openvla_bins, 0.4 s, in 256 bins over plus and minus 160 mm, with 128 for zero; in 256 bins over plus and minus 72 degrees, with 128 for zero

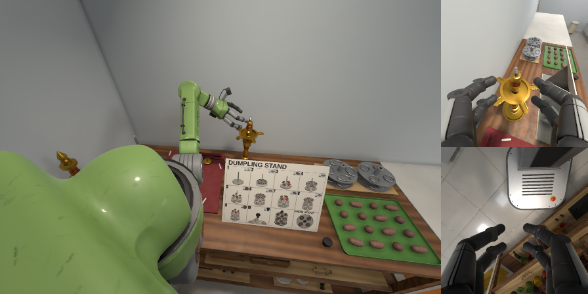R 237 707 481, 0 74 67, -64 -51 57, 29, tips 18 -23 147, 18 23 146, -18 23 146, -18 -23 147. L 88 -130 788, 81 32 49, 18 66 -73, 62, tips 19 39 147, 18 -38 147, -18 -39 147, -18 38 146. Base. Head 50 42. Camera 1589, 0 -74 -67

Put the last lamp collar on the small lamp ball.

128 128 128 128 128 128 59 128 128 128 128 128 128 128 128 128 128 128 128 57 160 168 129 108 105 126 128 128 128 128 128 128 128 128 128 128 128 128 128 128 128 128 128
